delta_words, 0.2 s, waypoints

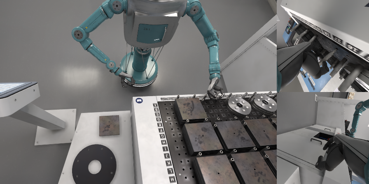R 41 1103 477, 23 57 -79, 96 0 28, 15, tips 17 26 106, 17 68 107, 6 44 74. L 604 849 311, 43 -18 -88, 88 -14 46, 2, tips 19 -34 106, 19 -57 107, 6 -45 63. Base. Camera 1217, 9 92 37, 99 -10 0

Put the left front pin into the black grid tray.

R right 0 close 1t500500500i500500500m500500500 L left 1 down 2 near 2 close 1t501491496i502508496m500500500
